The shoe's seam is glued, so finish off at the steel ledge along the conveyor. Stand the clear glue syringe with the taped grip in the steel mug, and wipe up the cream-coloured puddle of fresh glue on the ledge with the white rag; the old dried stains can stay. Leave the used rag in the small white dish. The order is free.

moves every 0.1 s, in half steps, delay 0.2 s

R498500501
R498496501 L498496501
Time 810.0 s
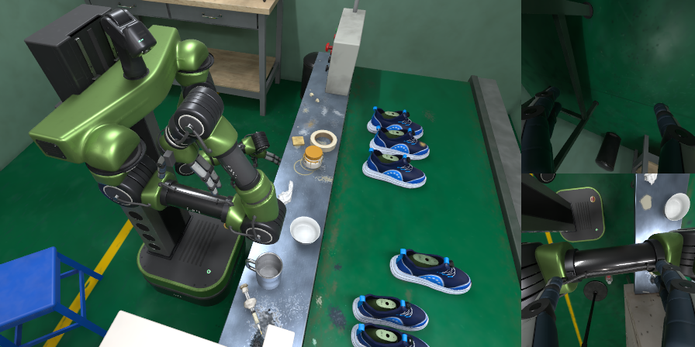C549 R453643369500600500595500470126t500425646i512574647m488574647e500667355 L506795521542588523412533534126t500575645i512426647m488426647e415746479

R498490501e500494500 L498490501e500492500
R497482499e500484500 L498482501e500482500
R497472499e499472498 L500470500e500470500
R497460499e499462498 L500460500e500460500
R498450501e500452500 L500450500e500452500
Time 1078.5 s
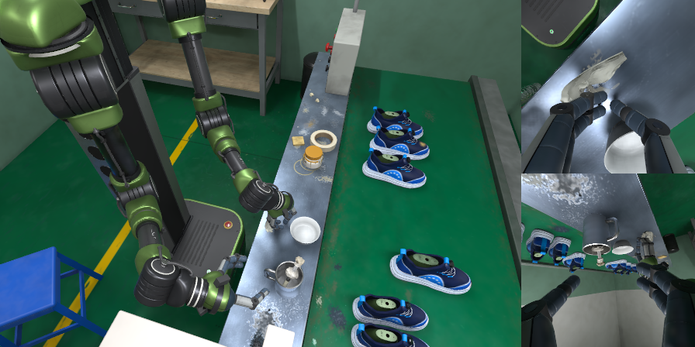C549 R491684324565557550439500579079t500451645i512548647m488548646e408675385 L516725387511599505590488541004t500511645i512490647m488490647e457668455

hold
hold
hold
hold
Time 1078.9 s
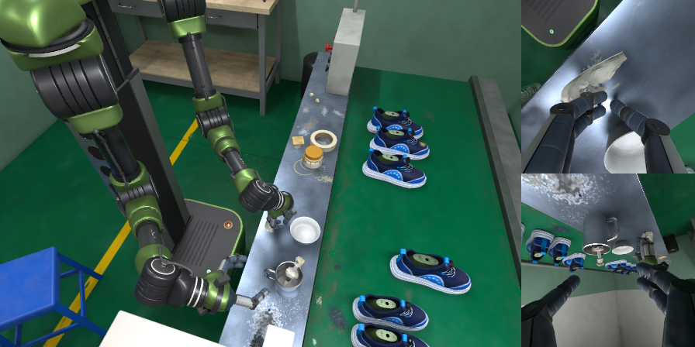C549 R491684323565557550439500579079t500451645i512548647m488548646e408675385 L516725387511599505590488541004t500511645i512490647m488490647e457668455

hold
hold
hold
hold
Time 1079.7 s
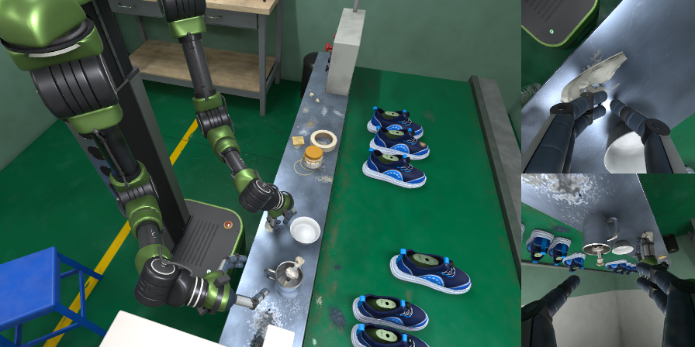C549 R491684323565557550439500579079t500451645i512548647m488548646e408675385 L516725387511599505590488541004t500511645i512490647m488490647e457668455

hold
hold
hold
hold
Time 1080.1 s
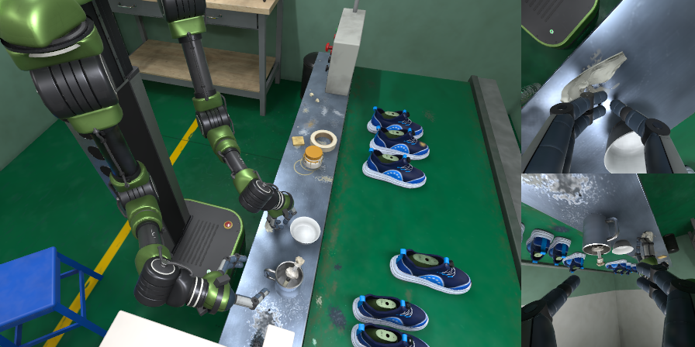C549 R491684323565557550439500579079t500451645i512548647m488548646e408675385 L516725387511599505590488541004t500511645i512490647m488490647e457668455

hold
hold
hold
hold
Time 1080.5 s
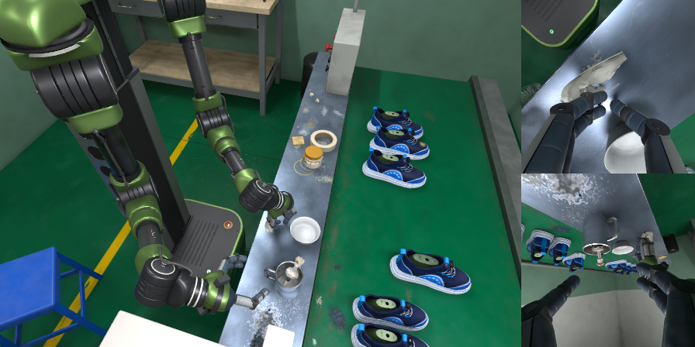C549 R491684323565557550439500579079t500451645i512548647m488548646e408675385 L516725387511599505590488541004t500511645i512490647m488490647e457668455

hold
hold
hold
hold
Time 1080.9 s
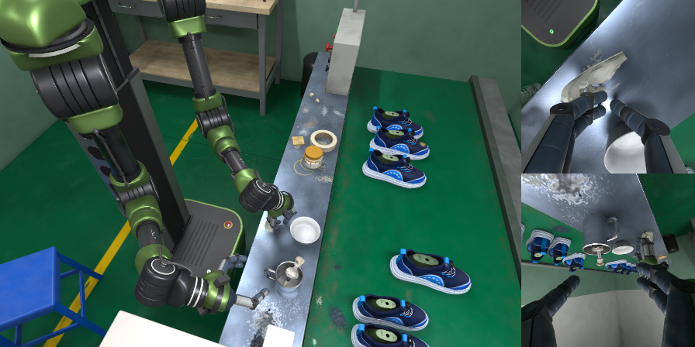C549 R491684324565557550439500579079t500451645i512548647m488548646e408675385 L516725387511599505590488541004t500511645i512490647m488490647e457668455

hold
hold
hold
hold
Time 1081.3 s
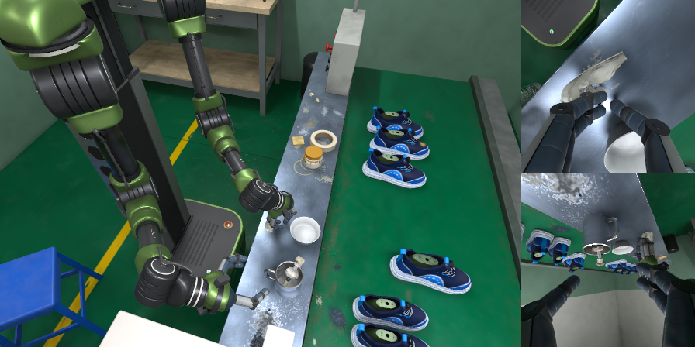C549 R491684323565557550439500579079t500451645i512548647m488548646e408675385 L516725387511599505590488541004t500511645i512490647m488490647e457668455

hold
hold
hold
hold
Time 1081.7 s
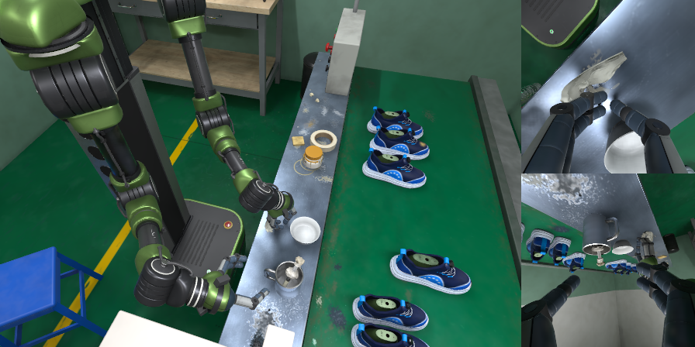C549 R491684323565557550439500579079t500451645i512548647m488548646e408675385 L516725387511599505590488541004t500511645i512490647m488490647e457668455

hold
hold
hold
hold
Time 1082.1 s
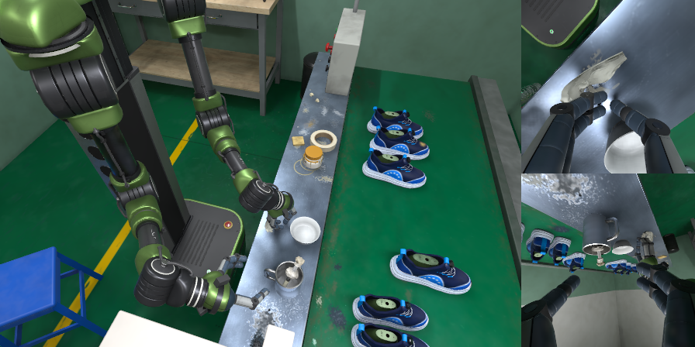C549 R491684323565557550439500579079t500451645i512548647m488548646e408675385 L516725387511599505590488541004t500511645i512490647m488490647e457668455

hold
hold
hold
hold
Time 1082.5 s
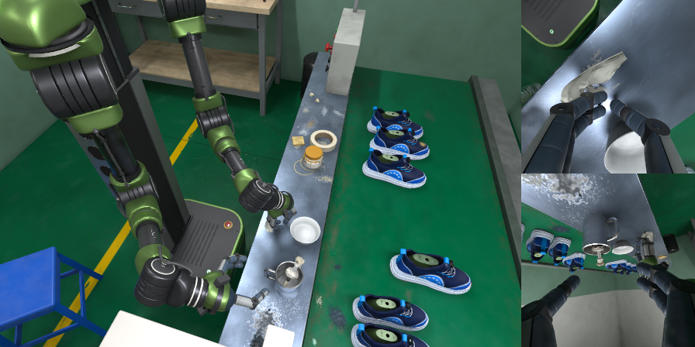C549 R491684323565557550439500579079t500451645i512548647m488548646e408675385 L516725387511599505590488541004t500511645i512490647m488490647e457668455

hold
hold
hold
hold
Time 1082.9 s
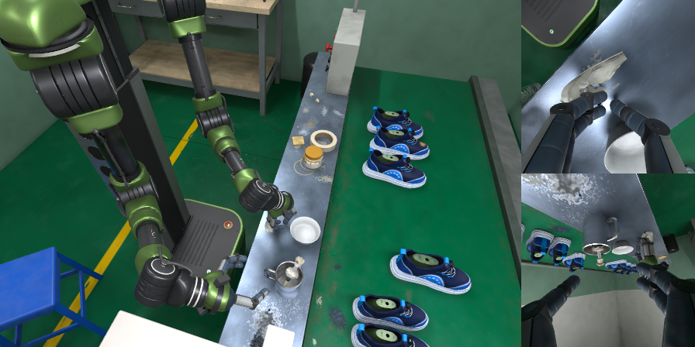C549 R491684323565557550439500579079t500451645i512548647m488548646e408675385 L516725387511599505590488541004t500511645i512490647m488490647e457668455

hold
hold
hold
hold
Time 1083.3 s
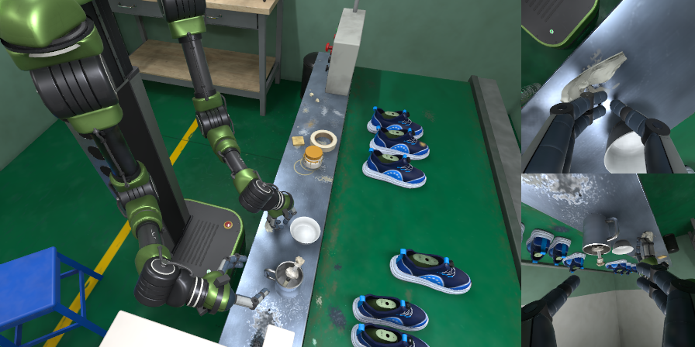C549 R491684323565557550439500579079t500451645i512548647m488548646e408675385 L516725387511599505590488541004t500511645i512490647m488490647e457668455

hold
hold
hold
hold
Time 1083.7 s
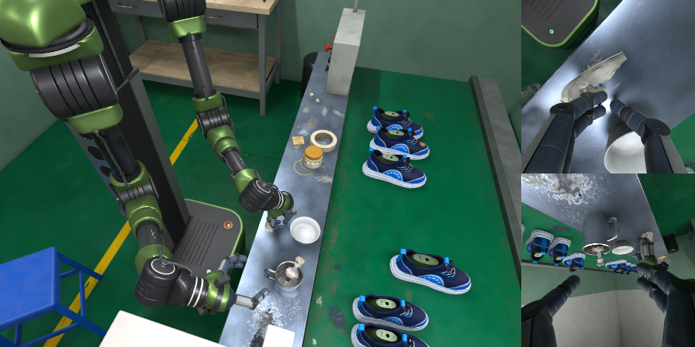C549 R491684323565557550439500579079t500451645i512548647m488548646e408675385 L516725387511599505590488541004t500511645i512490647m488490647e457668455

hold
hold
hold
hold
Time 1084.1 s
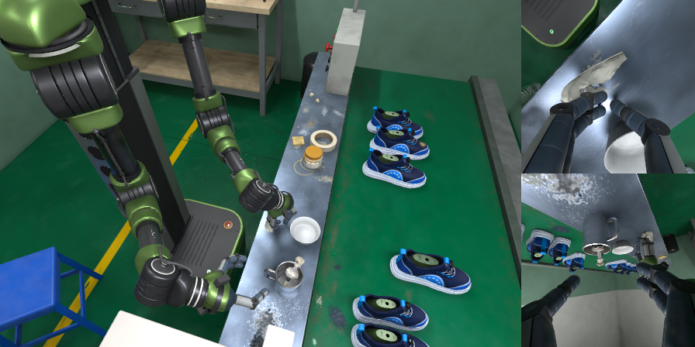C549 R491684323565557550439500579079t500451645i512548647m488548646e408675385 L516725387511599505590488541004t500511645i512490647m488490647e457668455

hold
hold
hold
hold
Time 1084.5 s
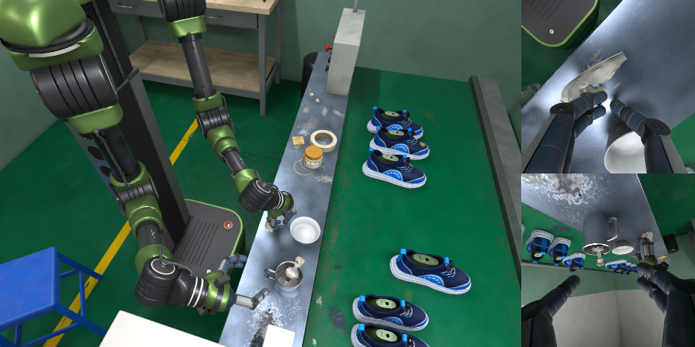C549 R491684323565557550439500579079t500451645i512548647m488548646e408675385 L516725387511599505590488541004t500511645i512490647m488490647e457668455

hold
hold
hold
hold
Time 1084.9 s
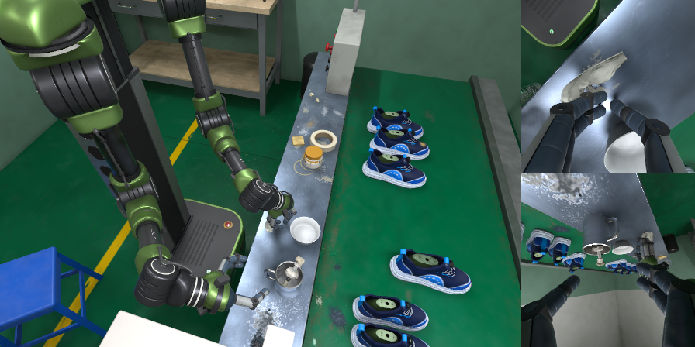C549 R491684324565557550439500579079t500451645i512548647m488548646e408675385 L516725387511599505590488541004t500511645i512490647m488490647e457668455

hold
hold
hold
hold
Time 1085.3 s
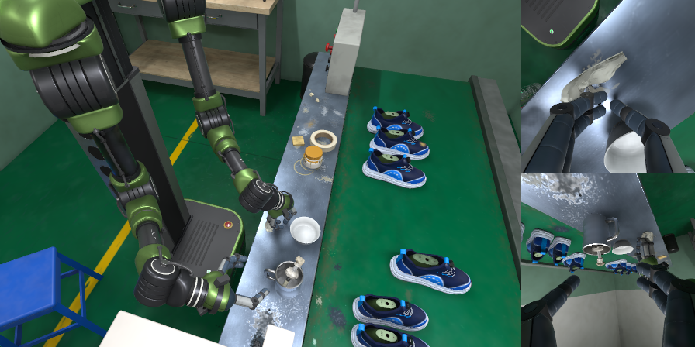C549 R491684323565557550439500579079t500451645i512548647m488548646e408675385 L516725387511599505590488541004t500511645i512490647m488490647e457668455

hold
hold
hold
hold
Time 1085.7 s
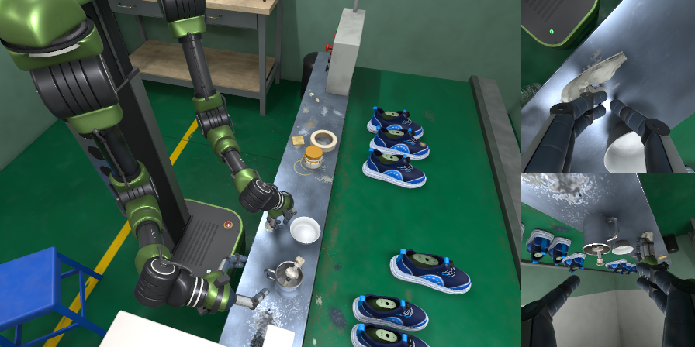C549 R491684323565557550439500579079t500451645i512548647m488548646e408675385 L516725387511599505590488541004t500511645i512490647m488490647e457668455

hold
hold
hold
hold
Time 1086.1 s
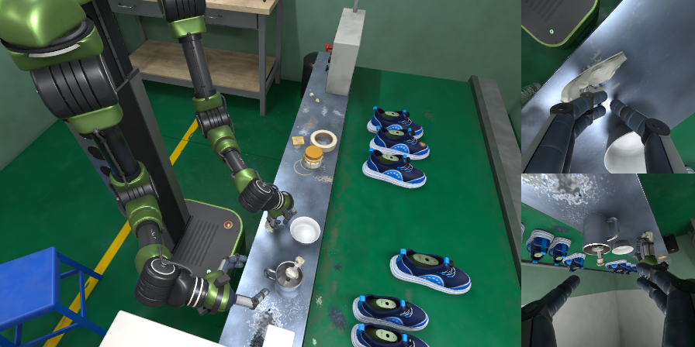C549 R491684323565557550439500579079t500451645i512548647m488548646e408675385 L516725387511599505590488541004t500511645i512490647m488490647e457668455

hold
hold
hold
hold
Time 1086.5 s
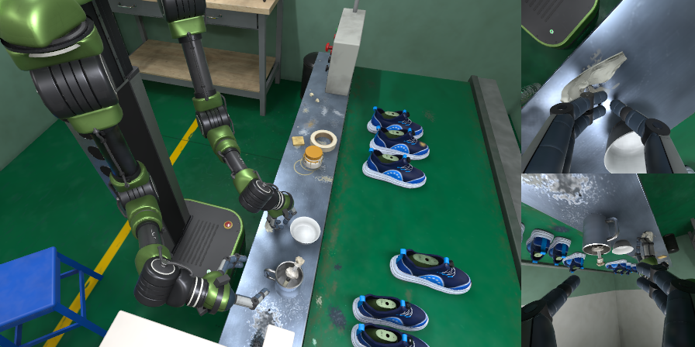C549 R491684323565557550439500579079t500451645i512548647m488548646e408675385 L516725387511599505590488541004t500511645i512490647m488490647e457668455

hold
hold
hold
hold
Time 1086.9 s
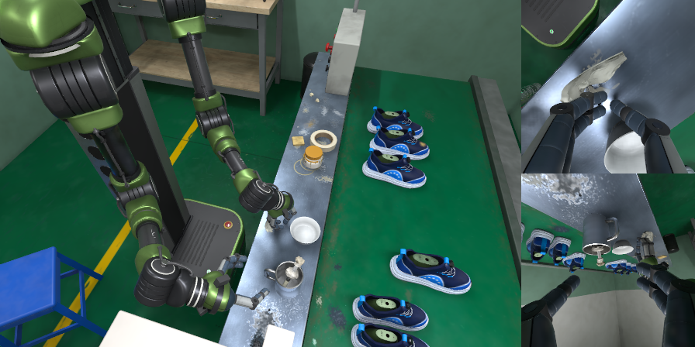C549 R491684323565557550439500579079t500451645i512548647m488548646e408675385 L516725387511599505590488541004t500511645i512490647m488490647e457668455

hold
hold
hold
hold
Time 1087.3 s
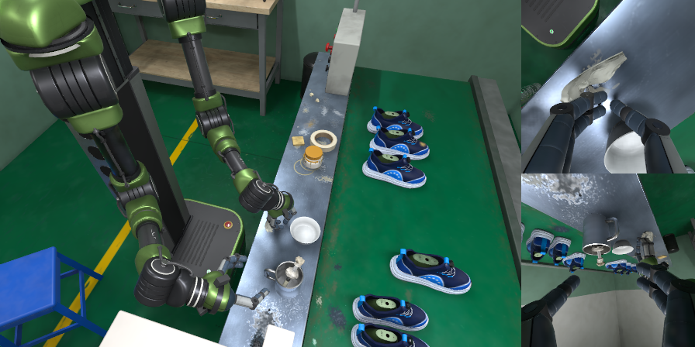C549 R491684323565557550439500579079t500451645i512548647m488548646e408675385 L516725387511599505590488541004t500511645i512490647m488490647e457668455

hold
hold
hold
hold
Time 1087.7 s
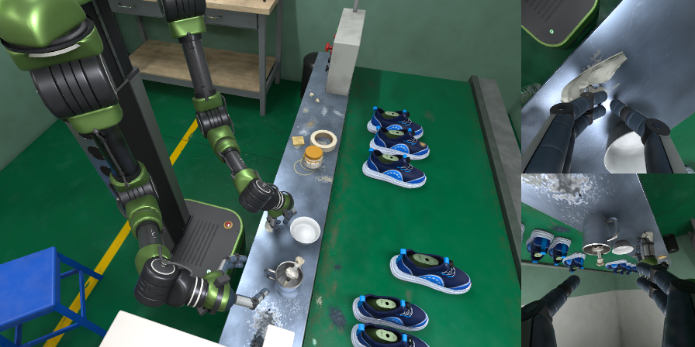C549 R491684323565557550439500579079t500451645i512548647m488548646e408675385 L516725387511599505590488541004t500511645i512490647m488490647e457668455

hold
hold
hold
hold
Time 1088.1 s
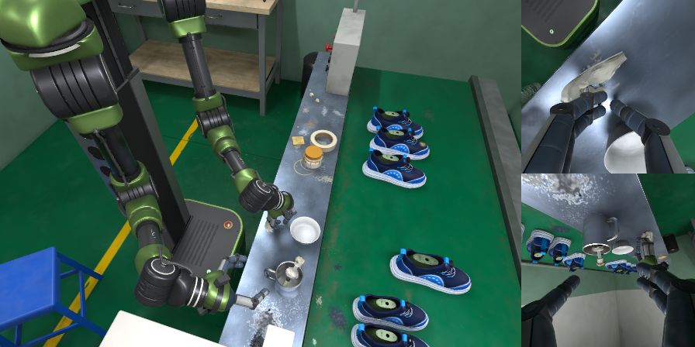C549 R491684323565557550439500579079t500451645i512548647m488548646e408675385 L516725387511599505590488541004t500511645i512490647m488490647e457668455

hold
hold
hold
hold
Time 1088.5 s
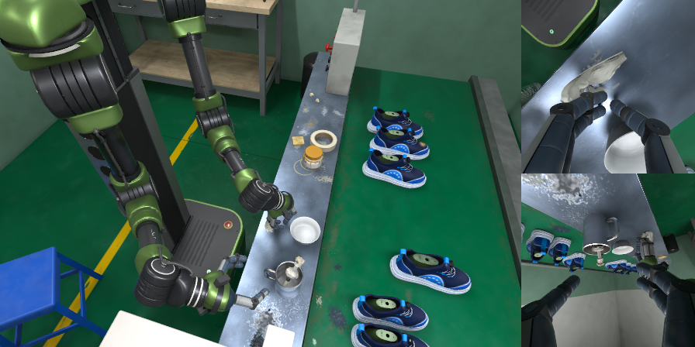C549 R491684323565557550439500579079t500451645i512548647m488548646e408675385 L516725387511599505590488541004t500511645i512490647m488490647e457668455

hold
hold
hold
hold
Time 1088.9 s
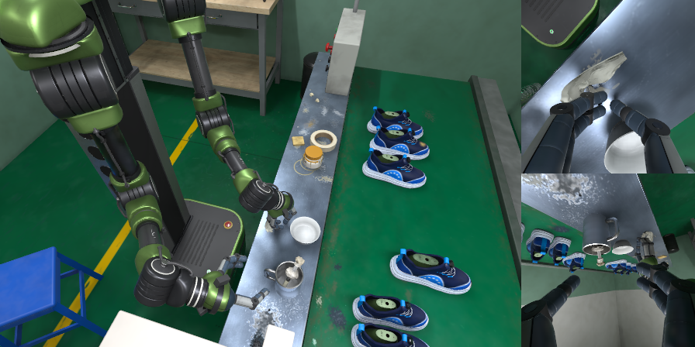C549 R491684323565557550439500579079t500451645i512548647m488548646e408675385 L516725387511599505590488541004t500511645i512490647m488490647e457668455

hold
hold
hold
hold
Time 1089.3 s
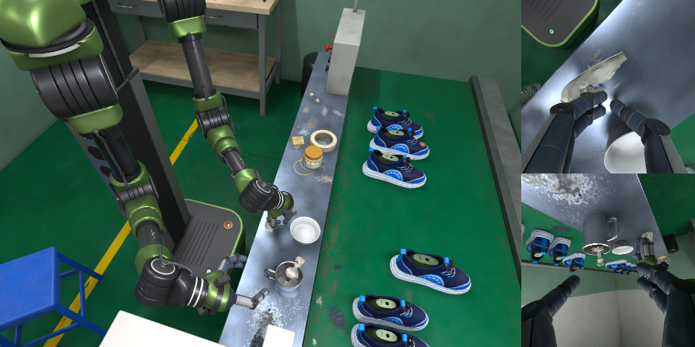C549 R491684323565557550439500579079t500451645i512548647m488548646e408675385 L516725387511599505590488541004t500511645i512490647m488490647e457668455

hold
hold
hold
hold
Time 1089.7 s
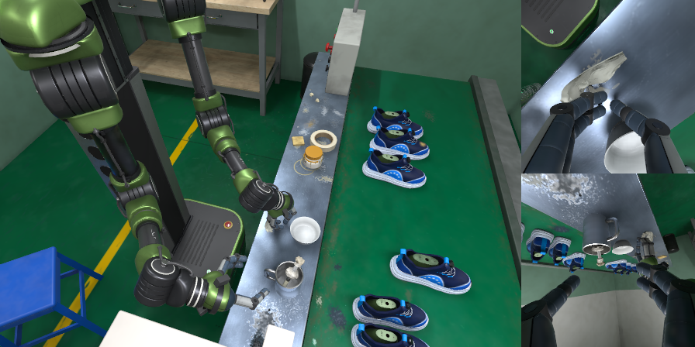C549 R491684323565557550439500579079t500451645i512548647m488548646e408675385 L516725387511599505590488541004t500511645i512490647m488490647e457668455

hold
hold
hold
hold
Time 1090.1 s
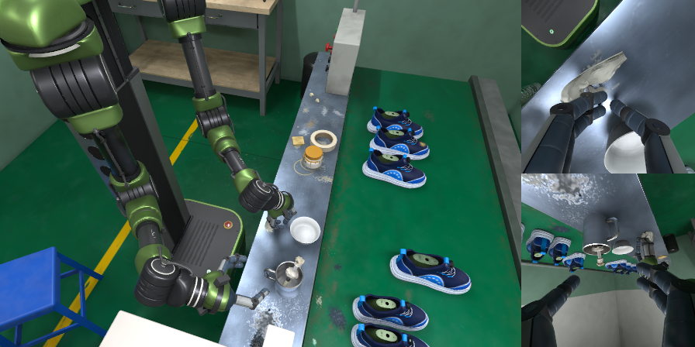C549 R491684324565557550439500579079t500451645i512548647m488548646e408675385 L516725387511599505590488541004t500511645i512490647m488490647e457668455

hold
hold
hold
hold
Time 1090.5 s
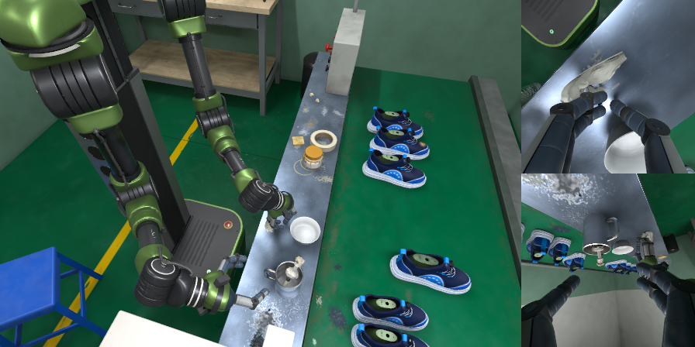C549 R491684323565557550439500579079t500451645i512548647m488548646e408675385 L516725387511599505590488541004t500511645i512490647m488490647e457668455

hold
hold
hold
hold
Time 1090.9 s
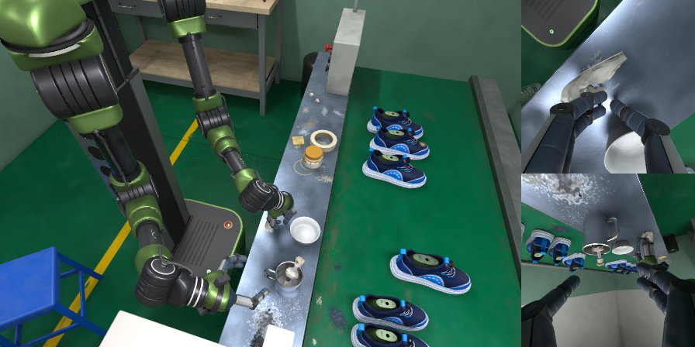C549 R491684323565557550439500579079t500451645i512548647m488548646e408675385 L516725387511599505590488541004t500511645i512490647m488490647e457668455

hold
L498492501
L499484503
L498474504
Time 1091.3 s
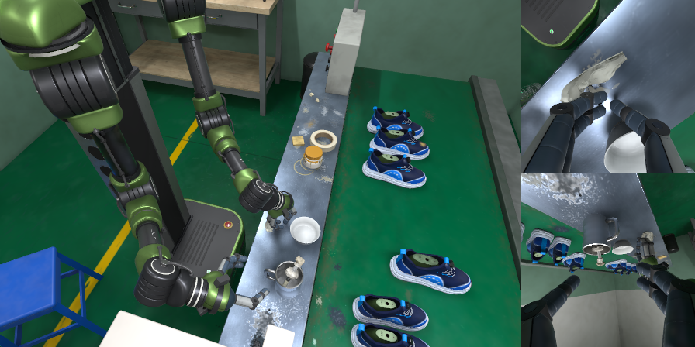C549 R491684323565557550439500579079t500451645i512548647m488548646e408675385 L516725387511599505590488541004t500511645i512490647m488490647e457668455

L497470507
L496472508499508498500
L495480511499516498500
L493486512499526498500
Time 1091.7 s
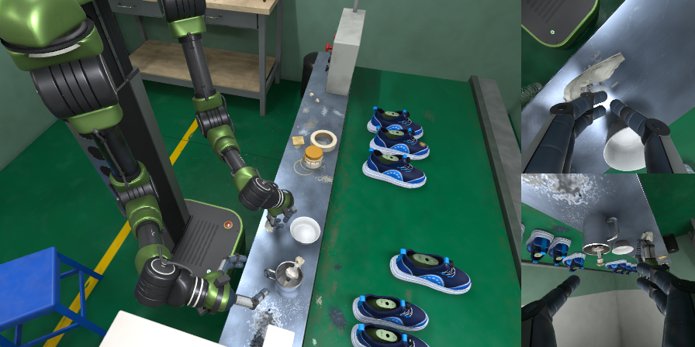C549 R491684323565557550439500579079t500451645i512548647m488548646e408675385 L516722387511599505590488541004t500511645i512490647m488490647e457669456

L491490516500532500500
L491492518500536500500
L491494518500540500500
L491496518499544498500
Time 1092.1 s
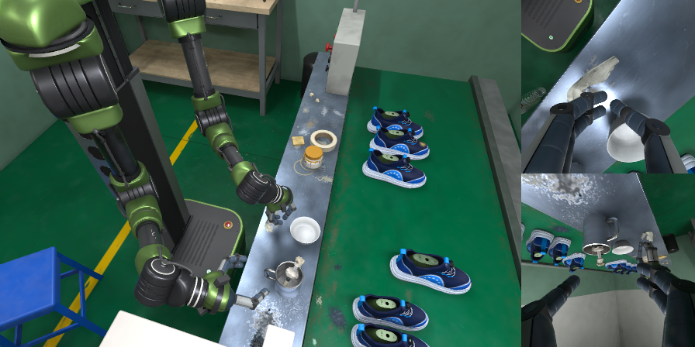C549 R491684324565557550439500579079t500451645i512548647m488548646e408675385 L515720389512599503595488529004t500511645i512490647m488490647e455671461

L492498520499546498500
L492500520499546498500
L492502520499546498500
L492504517500544500500
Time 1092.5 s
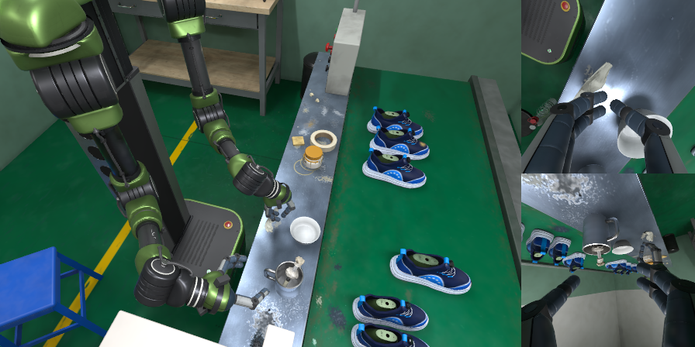C549 R491684324565557550439500579079t500451645i512548647m488548646e408675385 L514719391512599500599488506004t500511645i512490647m488490647e451673469

L491506516500540500500
L493508514500536500500
L495510513499532498500
L495512511499524498500
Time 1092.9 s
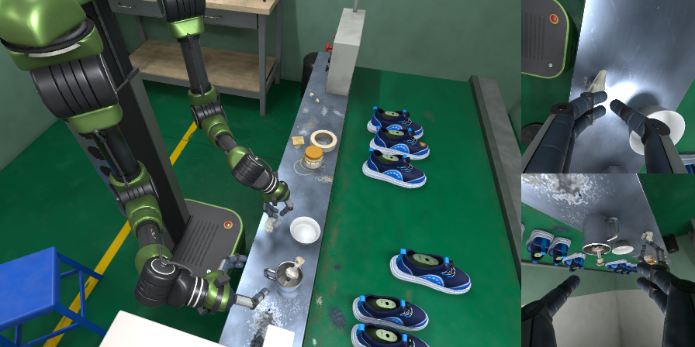C549 R491684324565557550439500579079t500451645i512548647m488548646e408675385 L513720394512599498598488483004t500511645i512490647m488490647e449674475

L496514508
hold
hold
L498502501500502500500
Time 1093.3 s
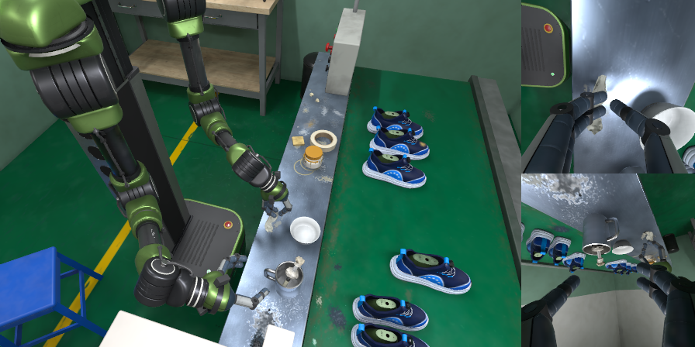C549 R491684324565557550439500579079t500451645i512548647m488548646e408675385 L512722395512599496595487472004t500511645i512490647m488490647e447675478

hold
hold
hold
hold
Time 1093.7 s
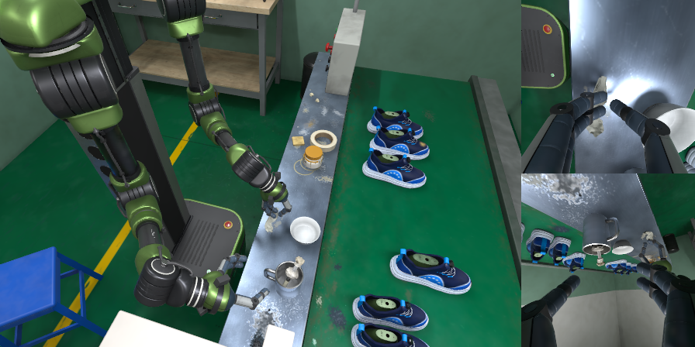C549 R491684324565557550439500579079t500451645i512548647m488548646e408675385 L512723395512599496595487470004t500511645i512490647m488490647e447675478

L499502503
L499506503
L499510503
L498512501
